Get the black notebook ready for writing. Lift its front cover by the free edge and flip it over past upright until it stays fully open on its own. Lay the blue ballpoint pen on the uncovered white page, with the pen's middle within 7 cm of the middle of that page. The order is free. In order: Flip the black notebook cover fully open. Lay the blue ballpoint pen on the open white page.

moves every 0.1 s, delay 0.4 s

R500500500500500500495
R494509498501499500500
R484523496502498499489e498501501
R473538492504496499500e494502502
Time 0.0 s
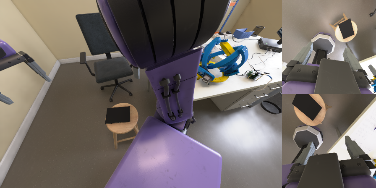C552 R499590357500600500552500585094e503507278 L412558296500600500552500585094e441518218

R466547490505495499494
R464551488506495499500e486505506
R463554487506495499494e484506510
R464555485506495499500e487505515
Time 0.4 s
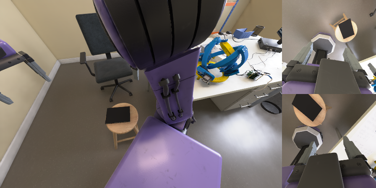C552 R495596356501600502550497586083e502507279 L412558296500600500552500585094e440518219

R465556483506495499494e484507517
R467555481507494499500e482509518
R468555480508493499500e477513516
R474542483507493500500e484510517
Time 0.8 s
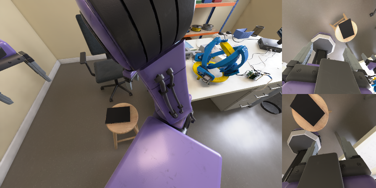C552 R483615352503600509545491589071e496509282 L412558296500600500552500585094e441518219

R484525490e498502519
Re512494522
Re519492524
Re520493523
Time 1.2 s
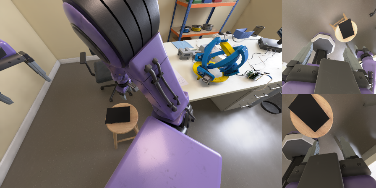C552 R472633345504598518538482591065e489513287 L412558296500600500552500585094e441518218

Re520494523
Re519495522
Re519496522
Re519498523
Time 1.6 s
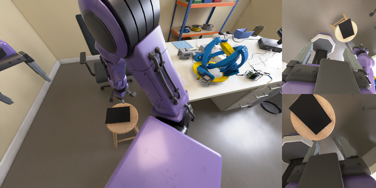C552 R470635345503598519536481591065e493511295 L412558296500600500552500585094e440518218

R500500499e521499524
R495510496504498499495e499504512
R486527490509493498500
R483535486511491497500e441522473
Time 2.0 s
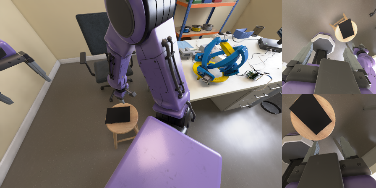C552 R470635345503598519536482591065e500510303 L412558296500600500552500585094e440518218

R487526488508492498500e458517482
Re489507501
Re508500517
Re515499524
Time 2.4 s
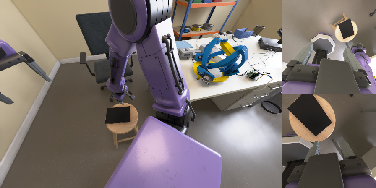C552 R467642342503596527531474591060e491514302 L412558296500600500552500585094e440518218

R500500500e519500528
Re521502532
Re525504536
R500501500500500500495e524507538
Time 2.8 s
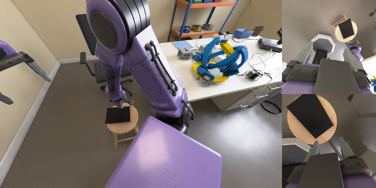C552 R466645340503596530527471592060e490515305 L412558296500600500552500585094e440518218

R493514495505496499500e490513515
R484531487510491497495e447523482
R478547478515487496500e417536454
R476553473516485495495e418549453
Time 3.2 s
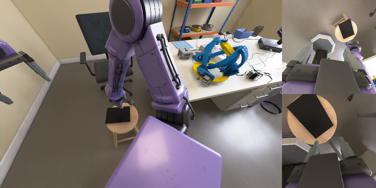C552 R466645341503595530527471592057e496516313 L412558296500600501552500585094e441518219

R479555471517485496500e434558472
R481554471516484497497e450564492
R482549472515486498500e463564503
R483543475513487498500e472560504
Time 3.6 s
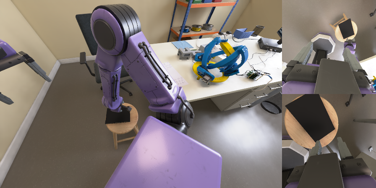C552 R460658335502590543515457589045e478527308 L412558296500600500552500585094e441518219

R486532479510490498500e481550504
R490524483508492498500e488539505
R494514489e495524504
R497507495502498500503e498513502
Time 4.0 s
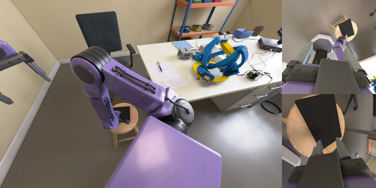C552 R453675326497581559499441581042e463548306 L412558296500600500552500585094e441518218

Re500503501
R500499500500500500495
hold
hold
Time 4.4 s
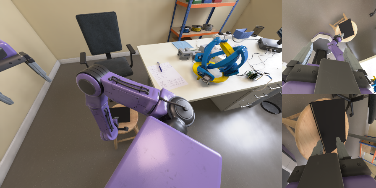C552 R451682321494577564492436576045e460558307 L412558296500600500552500585094e441518218

hold
hold
R499511502
R499521505
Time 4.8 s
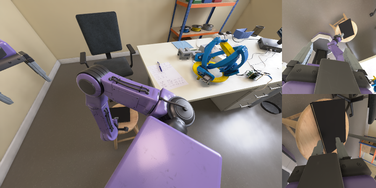C552 R451682321494577564492436576040e460559307 L412558296500600500552500585094e441518218

R499528506
R499526507
R499518507
R500511507
R500505507
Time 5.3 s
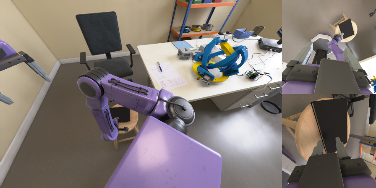C552 R450687323494576564492436576040e459564307 L412558296500600500552500585094e441518218

R500502508e502502506
R499501508e503501508
R499500508
R499498506
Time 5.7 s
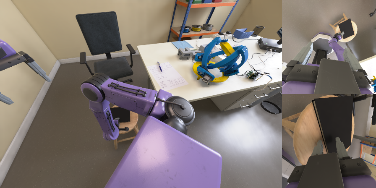C552 R450692325494576564492436576040e458568308 L412558296500600500552500585094e441518218

R499495505
R500492503
R500489502
R500486503
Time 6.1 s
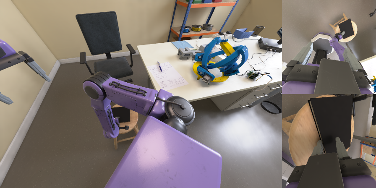C552 R450692328494577564492436576040e459568310 L412558296500600501552500585094e441518219

R500482503
R499477506
R499474509
R498473512e511474509
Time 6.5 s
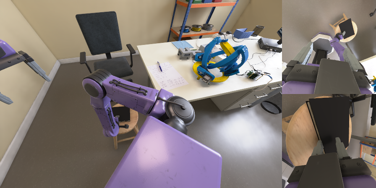C552 R450689328494577564492436576040e459566311 L412558296500600500552500585094e441518219

R499475513499500500500e512475511
R499483510e509483509
hold
hold
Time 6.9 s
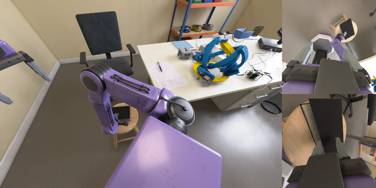C552 R450682331494577564492436576040e461559311 L412558296500600500552500585094e441518219

hold
hold
R500491508496500500496
R499481517492500499492
